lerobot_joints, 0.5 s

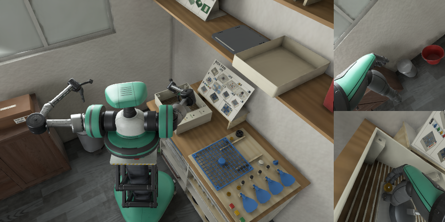R joints 84 31 -111 59 60 -76 118, 605 -333 812, 1 1 -100, 23 -97 -1, 35, tips 14 22 125, 24 71 126, 6 73 125, -10 40 63, -22 40 56. L joints 65 113 -49 136 77 -69 58, 366 405 1095, 0 0 -100, -91 -42 0, 96, tips 15 12 123, 21 -106 124, 4 -106 125, -13 -107 122, -28 -104 102. Torso joints 290. Base. Camera -839 -221 2271, 67 1 -74, 1 -100 -1
{"right_j1.pos": 84.3, "right_j2.pos": 31.1, "right_j3.pos": -110.8, "right_j4.pos": 58.9, "right_j5.pos": 59.8, "right_j6.pos": -76.4, "right_j7.pos": 118.0, "right_grip.pos": 36, "right_thumb_x.pos": 14.3, "right_thumb_y.pos": 22.1, "right_thumb_z.pos": 124.6, "right_index_x.pos": 24.1, "right_index_y.pos": 71.3, "right_index_z.pos": 125.6, "right_middle_x.pos": 5.9, "right_middle_y.pos": 72.7, "right_middle_z.pos": 125.3, "right_ring_x.pos": -9.8, "right_ring_y.pos": 40.4, "right_ring_z.pos": 63.2, "right_little_x.pos": -21.9, "right_little_y.pos": 40.1, "right_little_z.pos": 55.8, "left_j1.pos": 65.0, "left_j2.pos": 113.4, "left_j3.pos": -48.8, "left_j4.pos": 136.2, "left_j5.pos": 77.0, "left_j6.pos": -69.3, "left_j7.pos": 57.6, "left_grip.pos": 100, "left_thumb_x.pos": 15.1, "left_thumb_y.pos": 12.0, "left_thumb_z.pos": 123.1, "left_index_x.pos": 21.1, "left_index_y.pos": -105.7, "left_index_z.pos": 124.2, "left_middle_x.pos": 4.0, "left_middle_y.pos": -106.2, "left_middle_z.pos": 125.3, "left_ring_x.pos": -12.5, "left_ring_y.pos": -106.9, "left_ring_z.pos": 121.5, "left_little_x.pos": -28.1, "left_little_y.pos": -104.4, "left_little_z.pos": 102.2, "t1.pos": 289.8, "forward.pos": 0.0, "left.pos": 0.0, "turn_left.pos": 0.0}

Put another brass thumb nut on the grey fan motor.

{"right_j1.pos": 95.8, "right_j2.pos": 43.4, "right_j3.pos": -111.0, "right_j4.pos": 77.9, "right_j5.pos": 60.4, "right_j6.pos": -83.7, "right_j7.pos": 115.7, "right_grip.pos": 36, "right_thumb_x.pos": 14.3, "right_thumb_y.pos": 21.7, "right_thumb_z.pos": 124.6, "right_index_x.pos": 24.0, "right_index_y.pos": 71.1, "right_index_z.pos": 125.7, "right_middle_x.pos": 5.9, "right_middle_y.pos": 71.3, "right_middle_z.pos": 125.4, "right_ring_x.pos": -9.8, "right_ring_y.pos": 40.5, "right_ring_z.pos": 65.6, "right_little_x.pos": -20.7, "right_little_y.pos": 38.5, "right_little_z.pos": 58.9, "left_j1.pos": 65.1, "left_j2.pos": 113.4, "left_j3.pos": -48.7, "left_j4.pos": 136.3, "left_j5.pos": 77.0, "left_j6.pos": -69.4, "left_j7.pos": 57.7, "left_grip.pos": 100, "left_thumb_x.pos": 15.1, "left_thumb_y.pos": 12.0, "left_thumb_z.pos": 123.1, "left_index_x.pos": 21.1, "left_index_y.pos": -105.7, "left_index_z.pos": 124.2, "left_middle_x.pos": 4.0, "left_middle_y.pos": -106.2, "left_middle_z.pos": 125.3, "left_ring_x.pos": -12.5, "left_ring_y.pos": -106.9, "left_ring_z.pos": 121.5, "left_little_x.pos": -28.1, "left_little_y.pos": -104.4, "left_little_z.pos": 102.2, "t1.pos": 289.7, "forward.pos": 0.0, "left.pos": -0.1, "turn_left.pos": 0.0}
